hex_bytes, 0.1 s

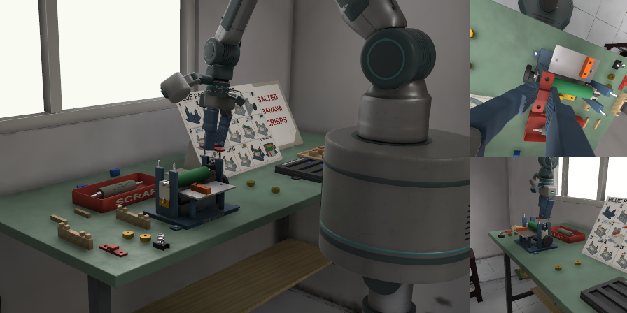R -58 361 1552, -10 99 -12, -63 -16 -76, 19. Camera 533, 1 24 97, 100 -2 0

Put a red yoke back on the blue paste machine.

7FA80080B800800800DA1
